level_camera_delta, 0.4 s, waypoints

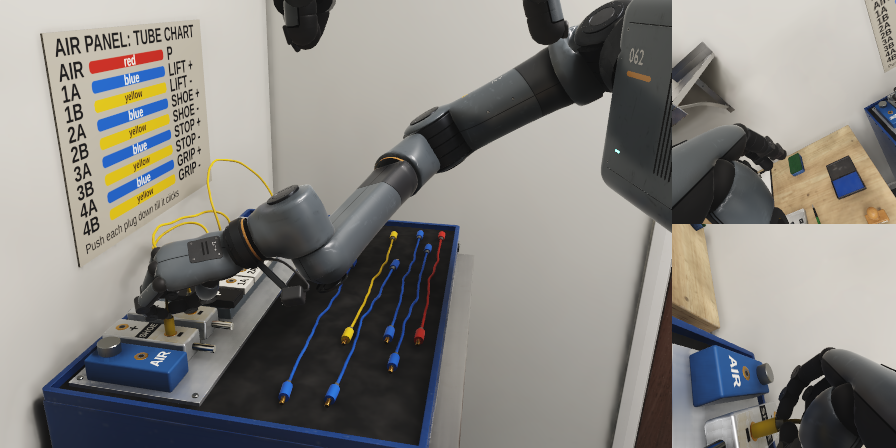R -226 389 709, -49 81 32, -83 -33 -44, 0, tips 14 37 107, 24 52 108, 6 44 68, -13 41 60. L 45 11 319, 0 100 0, 100 0 -1, 96, tips 17 13 122, 29 -106 123, 6 -107 125, -18 -107 121. Base. Camera 453, 0 35 94, 100 0 0

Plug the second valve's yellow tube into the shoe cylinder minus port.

R500517503500500498500t505512495i499489494m500500496r500501497 L497500501500500500500 B500500500
